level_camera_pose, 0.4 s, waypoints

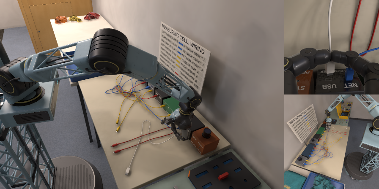R 196 856 734, -12 99 4, -40 -9 91, 0, tips 0 -14 158, 30 103 172, 0 7 160, -30 108 170. Base. Camera 909, 1 62 79, 100 -1 0
R549714433488599504460491591000t500500500i500500500m500500500r500500500 B500500500

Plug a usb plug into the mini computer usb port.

R551716434489599504460492591000t500507496i500493503m500489493r500502499
